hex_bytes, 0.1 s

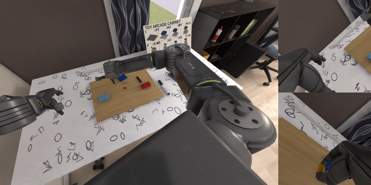R -165 510 452, 0 100 -1, -25 1 97, 8, tips 12 25 104, 14 52 105, 5 38 52, -9 36 47, -18 35 43. L -334 381 216, -7 99 16, 39 17 -90, 81, tips 12 8 104, 20 -86 105, 5 -87 105, -9 -34 55, -18 -33 50. Base. Head -33 55. Camera 1286, 0 82 58, 100 0 0

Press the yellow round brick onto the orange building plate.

81E81B854800800800FFF800800800800800800800800800800800800800800800800800800800800800000800800800800800800800800800800800800800800800800800800800800
